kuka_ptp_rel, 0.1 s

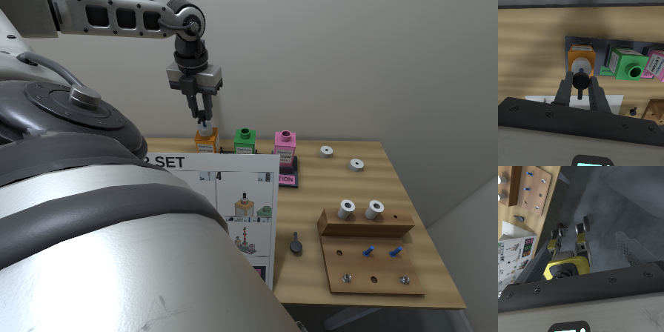R joints 123 51 -81 126 -52 104 -98, 276 -170 404, 0 0 -100, 0 -100 0, 110. L joints 48 104 -60 107 -84 76 -139, 295 513 190, 0 0 -100, 59 -81 0, 26. Torso joints 485. Base. Head 52 49. Camera 88 60 535, 41 52 -75, 78 -62 0

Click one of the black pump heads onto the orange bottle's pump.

L: PTP_REL {A1 -0.12, A2 0.02, A3 -0.23, A4 0.12, A5 -0.08, A6 -0.35, A7 0.09}
L: GRIP(0.0)
